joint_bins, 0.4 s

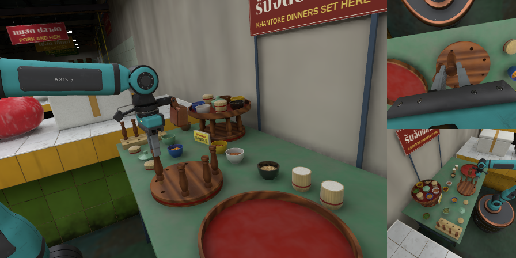R joints -1 -23 123 0 79 1, 420 5 184, 0 0 -100, 0 100 0, 25. Base. Camera 233 -664 465, 42 85 -31, 87 -48 -13

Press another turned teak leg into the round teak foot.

128 128 131 128 125 128 0 128 128 128
